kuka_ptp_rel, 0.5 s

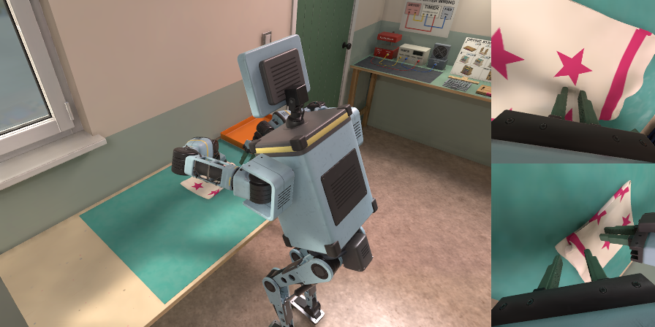R joints 97 48 -87 121 -115 57 -83, 463 -98 67, 26 45 -86, 28 82 51, 42. L joints 117 17 -113 84 101 -58 -118, 523 32 21, -3 -21 -98, -1 -98 21, 21. Torso joints 414. Base. Camera -518 945 1091, 56 -59 -58, -74 -67 -2

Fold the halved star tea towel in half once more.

R: PTP_REL {A1 6.02, A2 -5.01, A3 -3.75, A4 -4.64, A5 9.33, A6 7.27, A7 -16.10}
R: GRIP(30.2)
L: PTP_REL {A1 -0.05, A2 -0.02, A3 -0.01, A4 -0.05, A5 0.01, A6 0.01, A7 -0.03}
L: GRIP(20.7)
